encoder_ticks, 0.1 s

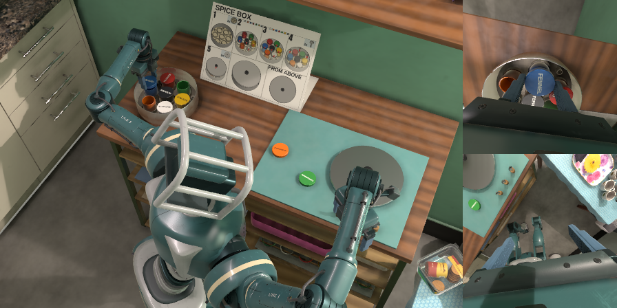R joints -14 139 44 106 141 -92 43, 351 -225 1132, 0 0 -100, 0 -100 0, 110. L joints 94 119 -89 77 -93 94 -98, 123 727 881, 0 0 -100, 82 57 0, 57. Torso joints 304. Base. Camera -147 -690 2348, 22 54 -81, 90 -43 -4
1885,3631,2546,3257,3652,996,2542,110,3116,3407,1036,2924,990,3114,932,57,304,0,0,2048

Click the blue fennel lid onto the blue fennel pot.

1884,3631,2546,3257,3652,996,2542,110,3117,3409,1021,2927,993,3100,934,47,304,0,0,2048
